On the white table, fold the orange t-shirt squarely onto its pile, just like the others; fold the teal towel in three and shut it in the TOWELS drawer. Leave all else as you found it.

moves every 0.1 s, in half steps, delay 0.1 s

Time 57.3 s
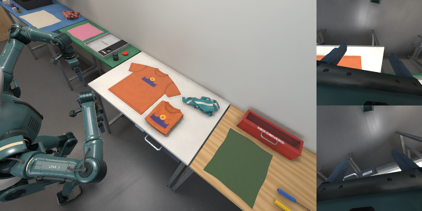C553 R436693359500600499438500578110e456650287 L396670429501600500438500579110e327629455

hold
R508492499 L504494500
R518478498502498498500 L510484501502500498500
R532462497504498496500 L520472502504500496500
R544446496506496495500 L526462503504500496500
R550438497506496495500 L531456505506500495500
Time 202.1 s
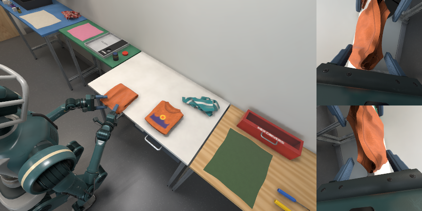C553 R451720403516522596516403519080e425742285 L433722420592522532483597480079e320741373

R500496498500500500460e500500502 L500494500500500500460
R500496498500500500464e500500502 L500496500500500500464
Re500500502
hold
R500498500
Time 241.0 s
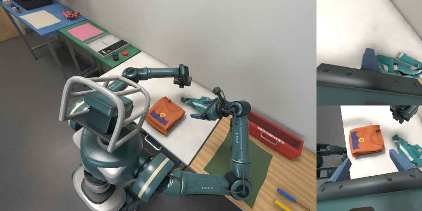C553 R565656365454574549566492575100e593662279 L561698444518592535597488481000e477656416

L522508482500504504540
L526510479501504506537
L526514481501504506500
L523516484501502506500
L519520488501502506500
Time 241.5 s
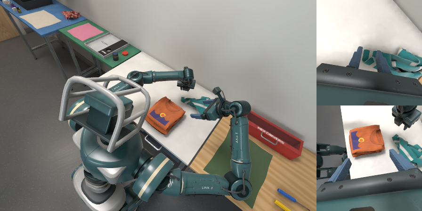C553 R565656365454574549566492575100e593662279 L567700440515593535597493477040e485657409

L515522488498502504500
L513528491498502504500
L511530493
L509528493500500502500
L506522497500500502500
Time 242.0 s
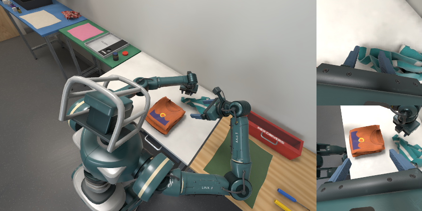C553 R565656365454574549566492575100e593662279 L571707437512594534597497475050e492660401

L502512498
L500504500
hold
hold
hold
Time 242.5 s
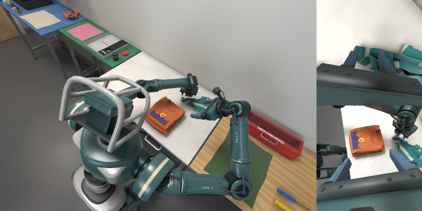C553 R565656365454574549566492575100e593662279 L572710436511594534597498475050e493662399

hold
L500502500e504488498
Le504480496
Re500496496
L498500500498500500500e504486498
Le504484496
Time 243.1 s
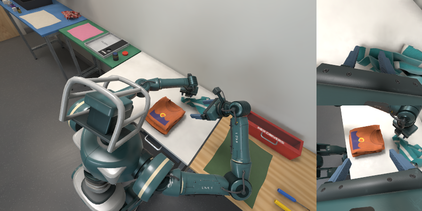C553 R565656365454574549566492575100e593662279 L572710436511594534597498475050e494659398

hold
L502502500e507494491
L504504502502498500500
L509506505502496500500
L508514503502496500500
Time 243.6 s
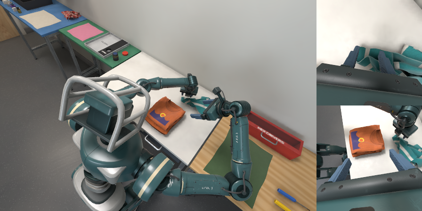C553 R565656365454574549566492575100e593661279 L572710437511593534597498476050e495657396

L506518501502496500500e522534460
L502520502502496500500e512524477
L500520498502496500500e502510498
L498518502e502512496
L500512500500498500500e505514487
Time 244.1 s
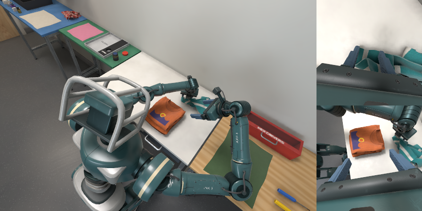C553 R565656365454574549566492575100e593661279 L573715437509593535598498480050e499663389

hold
L500500500
hold
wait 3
L500504500
L500506500
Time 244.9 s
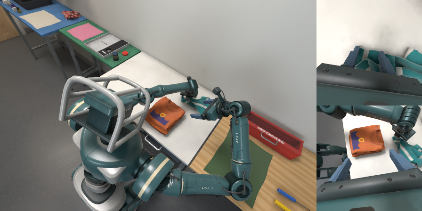C553 R565656365454574549566492575100e593661279 L573717437509593535598498481050e499665388

L500508500
L500508498
L500508498
L500510500
hold
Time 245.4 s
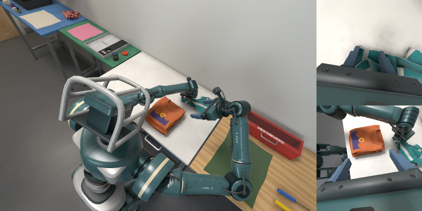C553 R565656365454574549566492575100e593661279 L573718437509593536598498481050e499666387

hold
hold
L498510498
hold
hold
L498510498498500502493
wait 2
L498510500
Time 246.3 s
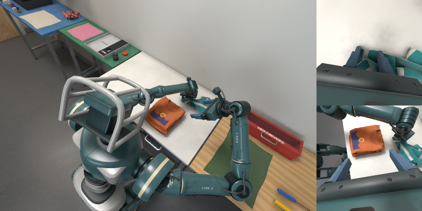C553 R565656365454574549566492575100e593661279 L573718437509593536598498481043e499666387

L498510500500500500496
hold
hold
L496510498
Re500500500 L496510498498500500494e487486527
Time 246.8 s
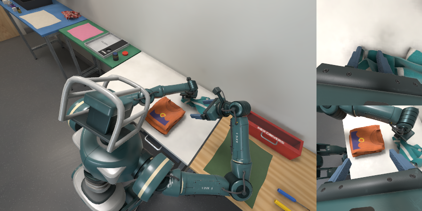C553 R565656365454574549566492575100e593661279 L573718437509593536598498481039e499666388

hold
L496510500
L496510500
L496510500500500502495
hold
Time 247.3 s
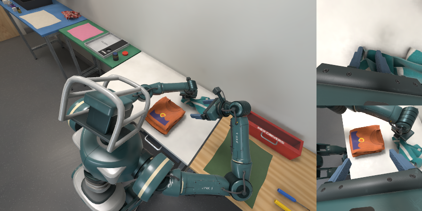C553 R565656365454574549566492575100e593661279 L573718437510593536598497481033e497663393

hold
L496510500
L496510500498500502495
hold
hold
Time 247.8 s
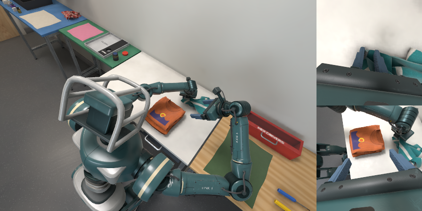C553 R565656365454574549566492575100e593661279 L573718437509593536598498481024e497663393

hold
L496508500500500502494
L496510500
hold
hold
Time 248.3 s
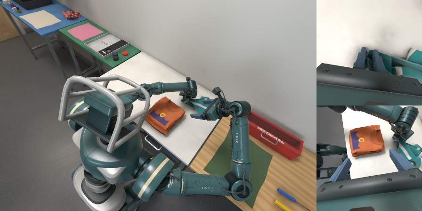C553 R565656365454574549566492575100e593661279 L572718437509593536598498481019e497662393

L496510500498500500495
hold
hold
hold
L498510498500500502494
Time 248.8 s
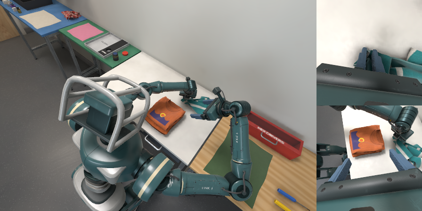C553 R565656365454574549566492575100e593661279 L572718437510593536598497481015e496661395

hold
L498510500
hold
L498510498498500502495
L498510498498500502495
